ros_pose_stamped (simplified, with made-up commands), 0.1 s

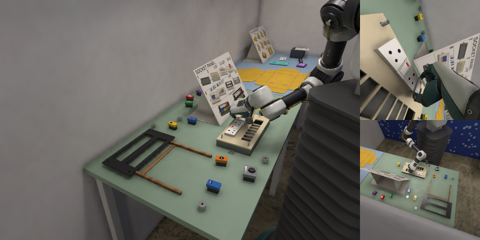R 154 -447 57, -43 -35 -83, 62 -78 0, 24, tips 13 19 124, 14 73 125, 6 45 63, -10 43 56, -22 42 51. Base. Camera 717 384 599, -26 -83 -48, -95 32 -4
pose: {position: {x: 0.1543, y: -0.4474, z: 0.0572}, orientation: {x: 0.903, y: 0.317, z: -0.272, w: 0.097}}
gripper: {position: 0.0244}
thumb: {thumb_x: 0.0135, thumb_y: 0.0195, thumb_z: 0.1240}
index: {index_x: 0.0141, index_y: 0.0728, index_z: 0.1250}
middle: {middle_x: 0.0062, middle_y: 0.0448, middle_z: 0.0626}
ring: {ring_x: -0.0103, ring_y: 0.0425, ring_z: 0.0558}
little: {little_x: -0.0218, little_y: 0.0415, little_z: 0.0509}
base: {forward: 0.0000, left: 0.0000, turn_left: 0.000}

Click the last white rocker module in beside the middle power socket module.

pose: {position: {x: 0.1535, y: -0.4484, z: 0.0530}, orientation: {x: 0.903, y: 0.317, z: -0.272, w: 0.097}}
gripper: {position: 0.0089}
thumb: {thumb_x: 0.0179, thumb_y: 0.0494, thumb_z: 0.1151}
index: {index_x: 0.0185, index_y: 0.0429, index_z: 0.1152}
middle: {middle_x: 0.0062, middle_y: 0.0446, middle_z: 0.0628}
ring: {ring_x: -0.0104, ring_y: 0.0428, ring_z: 0.0555}
little: {little_x: -0.0213, little_y: 0.0415, little_z: 0.0509}
base: {forward: 0.0001, left: 0.0000, turn_left: -0.001}
